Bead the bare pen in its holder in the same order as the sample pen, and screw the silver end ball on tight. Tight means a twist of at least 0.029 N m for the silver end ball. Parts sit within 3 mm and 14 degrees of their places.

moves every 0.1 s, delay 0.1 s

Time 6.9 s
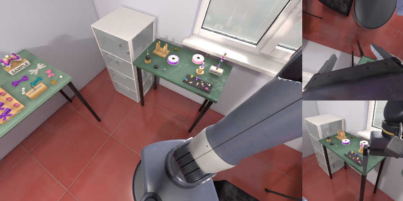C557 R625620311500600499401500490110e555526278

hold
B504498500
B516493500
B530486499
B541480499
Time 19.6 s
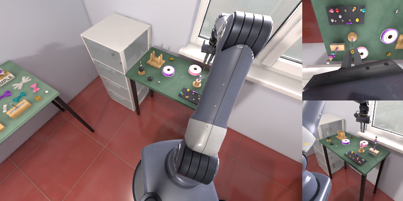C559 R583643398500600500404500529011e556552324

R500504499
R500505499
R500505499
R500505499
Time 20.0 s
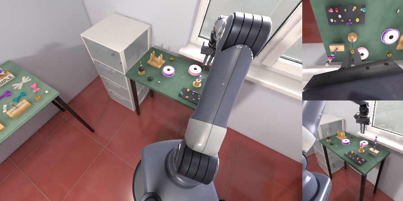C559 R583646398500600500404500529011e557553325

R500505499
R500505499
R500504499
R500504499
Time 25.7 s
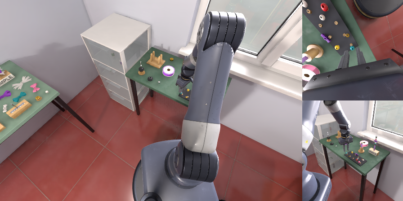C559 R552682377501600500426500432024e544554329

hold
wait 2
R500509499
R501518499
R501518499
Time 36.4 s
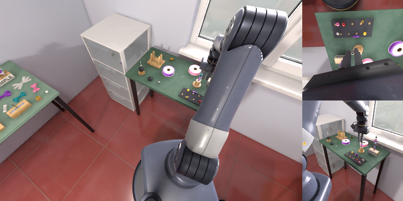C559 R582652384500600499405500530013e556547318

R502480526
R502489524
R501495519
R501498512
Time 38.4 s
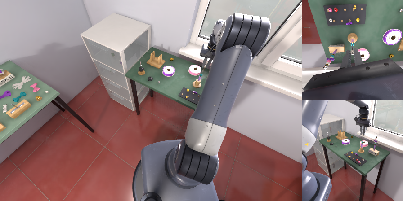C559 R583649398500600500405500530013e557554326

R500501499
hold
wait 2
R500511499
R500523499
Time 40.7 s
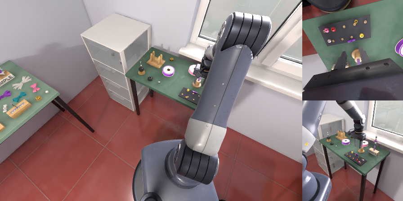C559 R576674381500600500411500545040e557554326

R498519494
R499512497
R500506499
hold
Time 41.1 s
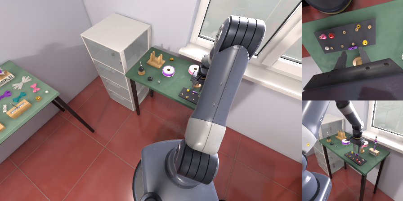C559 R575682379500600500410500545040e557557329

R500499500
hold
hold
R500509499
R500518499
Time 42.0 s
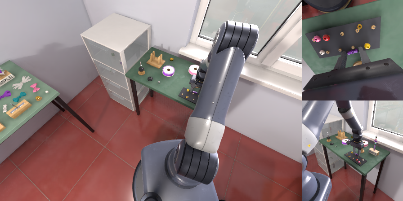C559 R575689379500600500410500545040e559562332

hold
R500499499500500500483
hold
hold
hold
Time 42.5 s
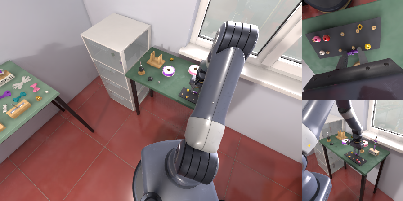C559 R575689379500600500410500545031e559562332

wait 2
R500486500
R501471501
R502460504
R503455507500499500500
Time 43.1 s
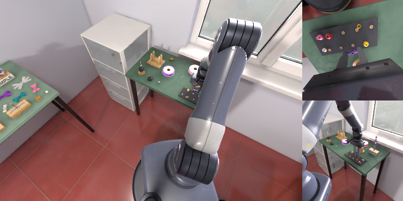C559 R575681379500600500410500545031e557556327

R504454510500495500500
R505456512500489500500
R505458512500485500500
R505460512500483500500
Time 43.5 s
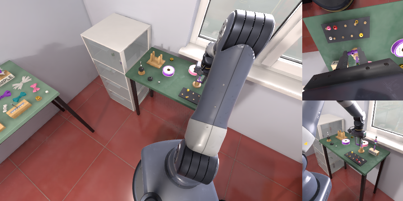C559 R577661384500600500406500534031e555549321

R506464514500483500500
R507467516500484500500
R508477518500487500500
R509486519500491500500
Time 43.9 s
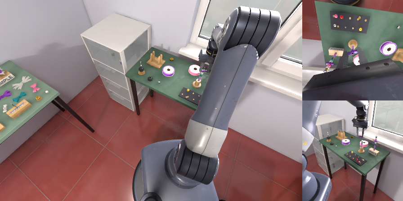C559 R579647390500600500401500512031e555548320

R507494516
R505497512500499500500
hold
hold
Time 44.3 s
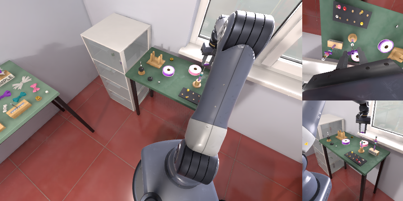C559 R582643397500600500400500504031e556552324

R500500499
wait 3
R500500499
R501503499
R501505499
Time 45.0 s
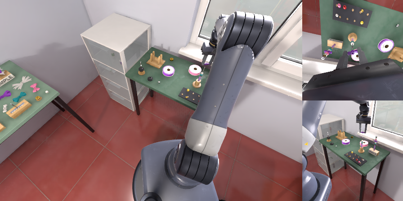C559 R583644398500600500400500504031e557553324

R500505499
R500504499
R500505499
R500505499
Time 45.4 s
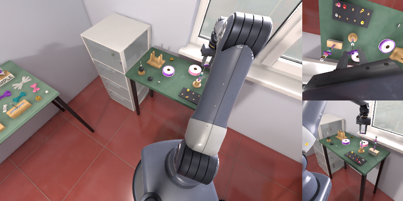C559 R583646398500600500400500504031e557553325

R500504499
R500504500
R500505500
R500504499
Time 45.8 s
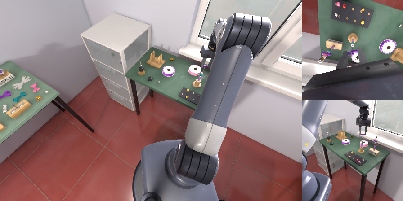C559 R583649398500600500400500504031e557554326

hold
hold
hold
R500509499
R500518499
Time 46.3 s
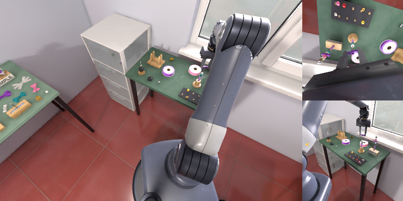C559 R583650398500600500400500504031e557554326

R499520500
R499516500
R500512499
R500508499500500500515
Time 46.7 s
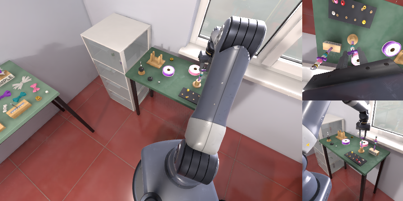C559 R583658398500600500400500504031e558557329

R500504499500500500508
hold
hold
hold
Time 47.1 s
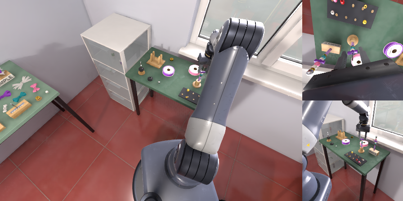C559 R583660398500600499400500504039e558558329

hold
R499486492
R499474484501498500485
R500469476501490500500
R500474472500480500500
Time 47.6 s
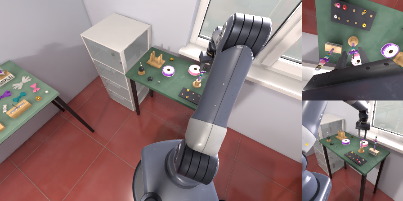C559 R582653393500600500400500500032e557554325

R501494468500473499500
R502517466500470499500
R503528465499468500500
R503530465499468500500
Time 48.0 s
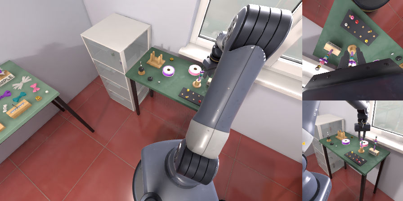C559 R583656377500600500411500454024e557545316

R503530465500468500500
R503529466500468500500
R502529468500470499500
R502529471500475499500
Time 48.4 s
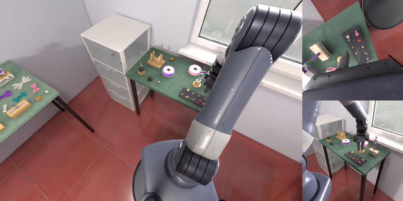C559 R584669363500600500442500418024e560545314

R502527477500485500500
R501523485500495500500
R500519491
R500513496
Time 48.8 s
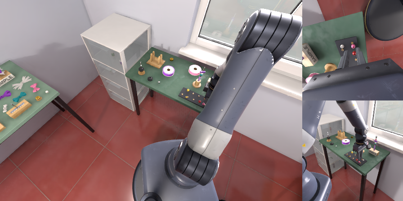C559 R585679356500600500454500411024e563548316

R500506498
R500501499
hold
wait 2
R499509500
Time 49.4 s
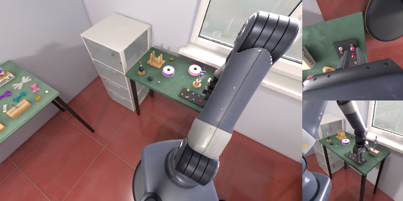C559 R585682355500600500454500411024e564550318

R499518500
R500518500
R500512500
R500506500
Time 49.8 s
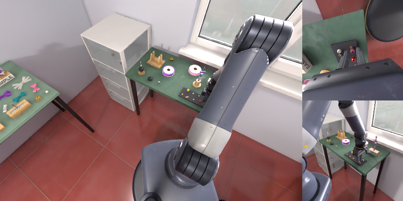C559 R585688355500600500454500411024e566554322

hold
hold
R500499499500500500484
hold
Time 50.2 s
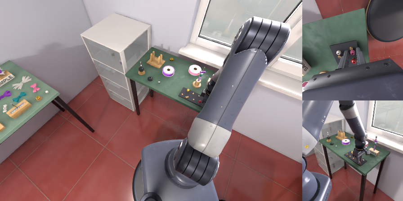C559 R585689355500600500454500411024e567555322

hold
hold
hold
hold
R500486500
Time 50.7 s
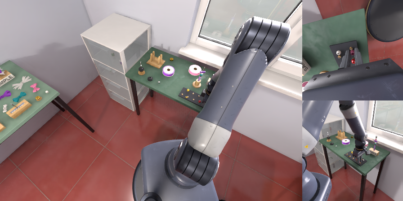C559 R585689355500600500454500411015e567555322

R499471502500502500500
R499464510500515500500
R499462520500529500500
R499463527500536501500
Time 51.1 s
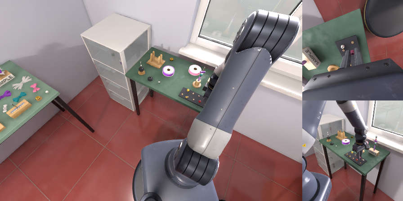C559 R585677359500600500440500420015e563549317

R498464530500538501500
R498465531500539500500
R498466532500539500500
R498466532500539501500
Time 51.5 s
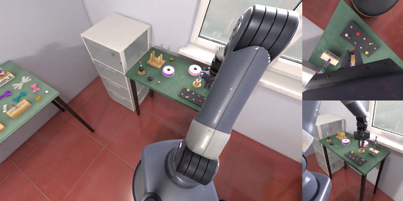C559 R584661372501600500406500466015e558545315

R499467531500538501500
R499469532500536500500
R498475531500529500500
R499483529501517500500
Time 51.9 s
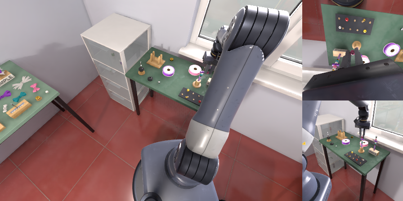C559 R583646388500600499403500525015e556548319

R499490525
R499495519
R499498513500500500500
R500499506
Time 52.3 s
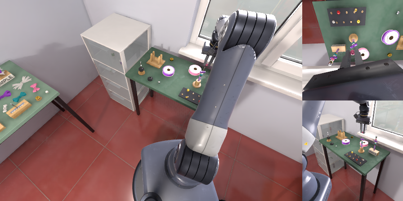C559 R583643397500600500405500530015e556551323

R500499501
hold
hold
hold
R500501499
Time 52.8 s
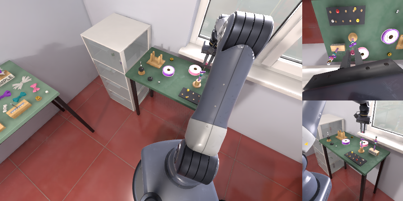C559 R583643398500600500405500530015e556552324

R500503499
R500504499
R500504499
R500504499
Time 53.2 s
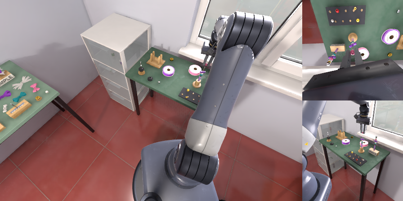C559 R583645398500600500405500530015e557553324

R500504499
R500503499
R500503499
R500504500
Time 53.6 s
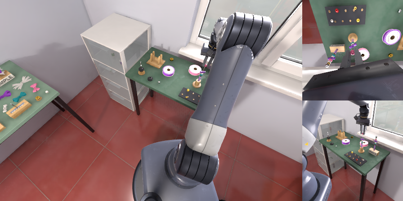C559 R583647397500600500405500530015e557553325

R500504500
R500504499
R499504499
R500503499
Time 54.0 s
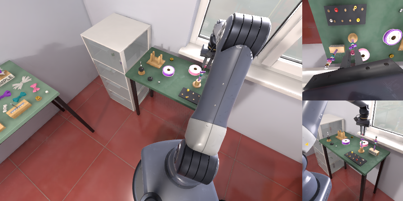C559 R583649398500600500405500530015e557554326

R500501499
hold
hold
hold
R500509499
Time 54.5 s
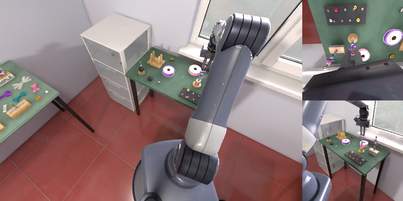C559 R583650398500600500405500530015e557554326

R500518499
R499518499
R499511499500500500514
R500505499500500500508
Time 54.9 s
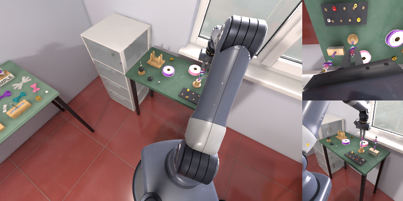C559 R583657397500600499405500530016e558557328

hold
hold
hold
hold
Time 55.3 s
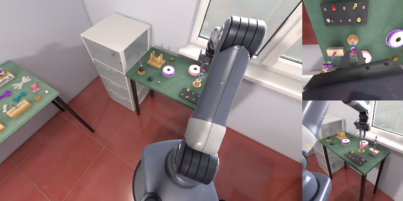C559 R583657397500600499405500530023e558557328

hold
R497493489
R494488477500498500500
R497494471501490500500
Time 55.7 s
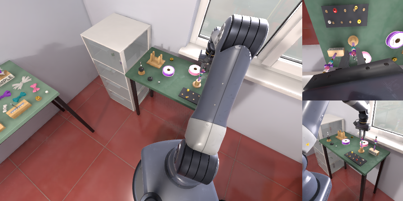C558 R581651399500600499404500529023e557551331

R502505470500482500500
R507513473500477500500
R510517475500475500500
R510519476500475500500
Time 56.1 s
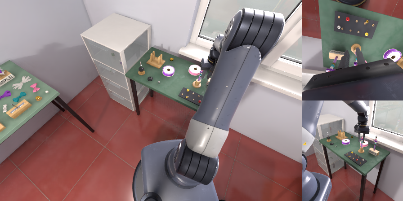C559 R584659381500600500400500497023e558549319

R510521476500475500500
R510520476500475499500
R510520477500475499500
R510521478500474500500
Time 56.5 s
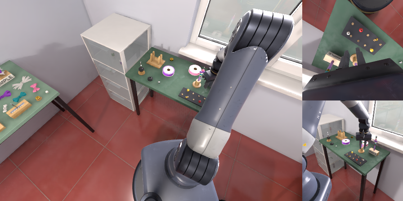C559 R588669371500600500409500459023e562549318

R509523479500476500500
R507522483500486499500
R505521487500495499500
R503516493500499500500
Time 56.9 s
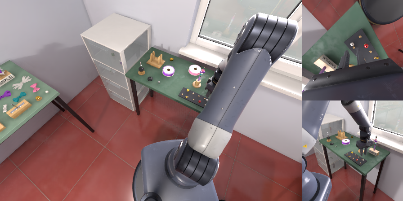C559 R591679364500600500421500439023e566552320

R501511497
R500505499
hold
hold
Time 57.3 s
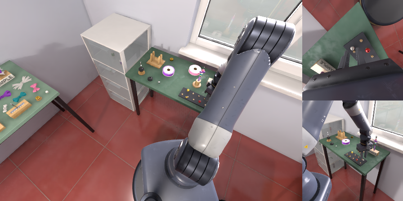C559 R592682363500600500421500439023e567554321

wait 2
R500509500
R501518500
R501519500
R500512500
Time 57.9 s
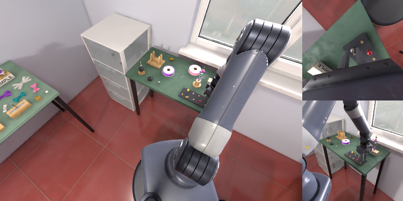C559 R592688363500600500421500439023e569558324

R499506499
hold
hold
R500499500500500500485
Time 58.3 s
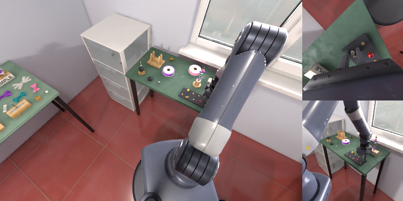C559 R592690363500600500421500439023e570559324

hold
hold
hold
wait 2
R500486499
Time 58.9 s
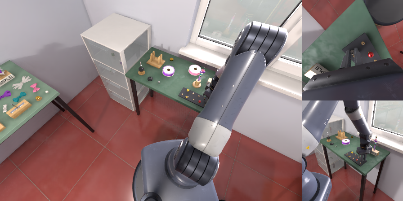C559 R592689363500600500421500439013e570559325

R499472501500502500500
R497464507500511500500
R496463514500520500500
R495463520500524500500
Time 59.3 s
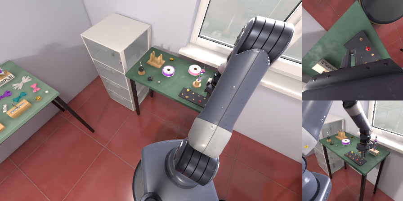C559 R591677365500600500414500448013e565551319

R494465524500526501500
R493466525500526501500
R493465525500526500500
R493465524500526500500
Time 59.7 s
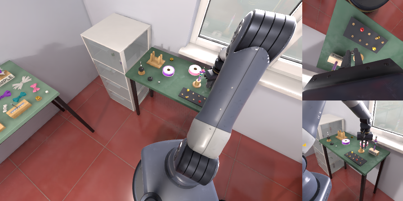C559 R589664375500600500402500480013e561549318

R493466524500526501500
R493470526500524501500
R493474527500521500500
R492482525500512500500
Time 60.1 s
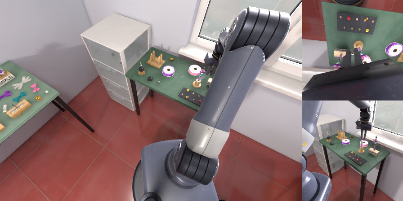C559 R586648388500600500403500523013e557549320

R494490522
R495495518
R497498512
R498499506
